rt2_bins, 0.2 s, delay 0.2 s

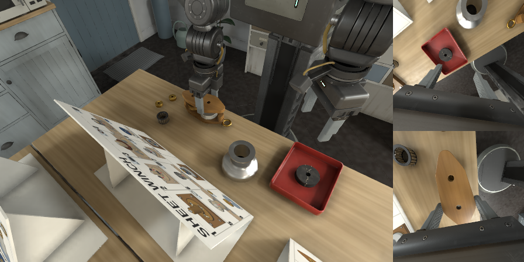R 449 17 64, 0 0 -100, -98 -21 0, 73. L 410 318 173, 0 -1 -100, -61 -79 1, 76. Base. Camera 795 387 546, -39 -50 -78, -73 68 -8

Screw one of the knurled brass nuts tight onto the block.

0 128 128 126 128 128 128 110 128 128 128 128 128 128 79 128 128 128
